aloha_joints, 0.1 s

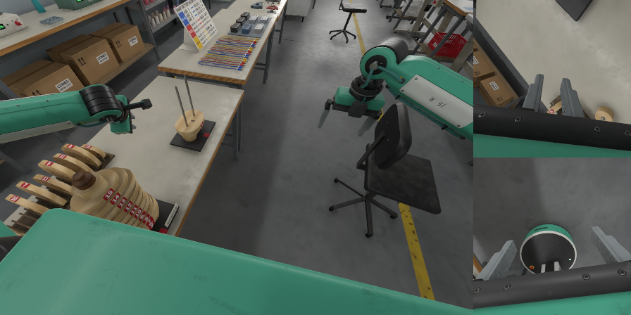R joints 82 41 -75 97 -94 100 -120, 610 -209 1054, 0 0 -100, -9 -100 0, 110. L joints 110 83 -122 123 -132 70 -17, 535 498 1005, 51 32 -80, -75 -28 -59, 26. Torso joints 674. Base. Camera 127 18 1457, 59 13 -80, 22 -98 0
[1.919, 1.457, -2.123, 2.148, -2.307, 1.222, -0.300, 0.23, 1.435, 0.715, -1.305, 1.698, -1.648, 1.753, -2.094, 1.00, 0.674, 0.000, 0.000, 0.000]

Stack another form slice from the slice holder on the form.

[1.945, 1.630, -2.077, 2.107, -2.137, 1.155, -0.647, 0.23, 1.435, 0.715, -1.305, 1.697, -1.649, 1.753, -2.095, 1.00, 0.674, 0.000, 0.000, 0.000]
